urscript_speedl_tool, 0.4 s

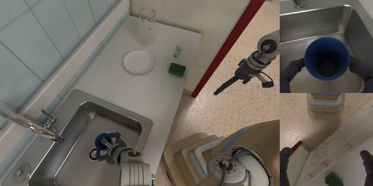R 384 520 321, 0 100 0, -93 0 -37, 126, tips 0 -74 146, 0 74 147. L -161 658 117, -58 71 40, 56 -1 83, 63, tips 0 42 146, 0 -38 146. Camera 1636, -1 87 49, 100 1 0

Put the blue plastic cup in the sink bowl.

speedl(in_tool([0.000, 0.000, 0.000, 0.00, 0.00, 0.00]), a=5) # right
rq_move(0) # right
set_thumb([0.000, 0.000, 0.000]) # right
set_index([0.000, 0.000, 0.000]) # right
speedl(in_tool([-0.012, -0.103, 0.146, 0.07, 0.01, -0.06]), a=5) # left
rq_move(157) # left
set_thumb([0.000, 0.000, 0.000]) # left
set_index([0.000, 0.000, 0.000]) # left
